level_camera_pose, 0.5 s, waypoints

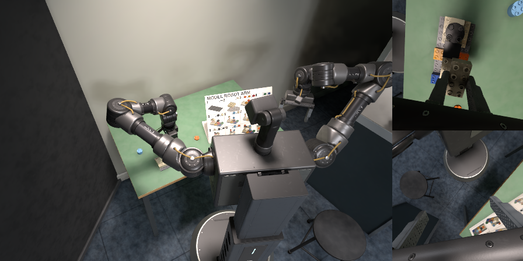R 447 852 818, -4 98 -21, -98 0 20, 110. L -130 1144 901, -1 100 0, -48 -1 88, 30. Base. Camera 2022, 1 76 65, 100 -1 0
R612713455496598479402500520110 L468786475499600500452499588030 B500500500

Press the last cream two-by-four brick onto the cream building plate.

L472790472500600500451500587000 B500500499
